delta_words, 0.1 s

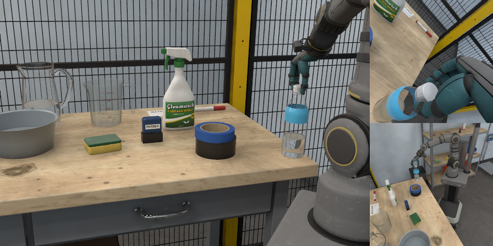R 308 240 1059, 0 100 0, -20 0 98, 33, tips 13 15 105, 18 60 105, 4 61 105. Camera 436, 0 31 95, 100 -1 0

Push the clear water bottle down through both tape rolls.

R right 0 close 9t500505500i500495500m500495500
